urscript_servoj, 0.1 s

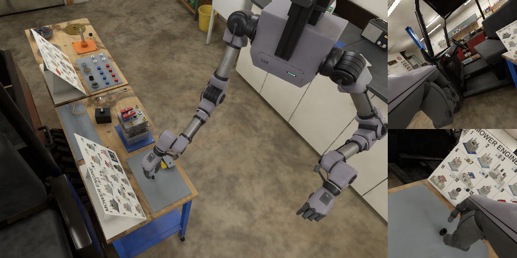R joints 17 0 55 -14 -37 23, 560 -292 43, -1 0 -100, 97 -25 -1, 15, tips 15 25 125, 22 67 125, 5 44 74, -11 40 66, -27 38 60. L joints -25 42 124 23 -36 24, 436 359 280, 32 -14 -94, -94 9 -34, 0, tips 21 -44 80, 20 -47 125, 5 -44 74, -11 -40 66, -27 -37 60. Torso joints 677. Base. Camera 1036 167 1256, -55 -30 -78, -57 81 9
servoj([0.2908, -0.0032, 0.9598, -0.2491, -0.6424, 0.4019]) # right
rq_move(215) # right
set_thumb([0.015, 0.025, 0.125]) # right
set_index([0.022, 0.067, 0.125]) # right
set_middle([0.005, 0.044, 0.074]) # right
set_ring([-0.011, 0.040, 0.066]) # right
set_little([-0.027, 0.038, 0.060]) # right
servoj([-0.4294, 0.7273, 2.1588, 0.4001, -0.6270, 0.4216]) # left
rq_move(255) # left
set_thumb([0.021, -0.044, 0.080]) # left
set_index([0.020, -0.047, 0.125]) # left
set_middle([0.005, -0.044, 0.074]) # left
set_ring([-0.011, -0.040, 0.066]) # left
set_little([-0.027, -0.037, 0.060]) # left
set_torso([0.677])
set_base([0.000, 0.000, 0.0000])

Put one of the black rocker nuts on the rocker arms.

servoj([0.2935, -0.0024, 0.9412, -0.2532, -0.6273, 0.4074]) # right
rq_move(221) # right
set_thumb([0.015, 0.029, 0.124]) # right
set_index([0.022, 0.066, 0.125]) # right
set_thumb([0.021, -0.045, 0.081]) # left
set_index([0.021, -0.047, 0.125]) # left
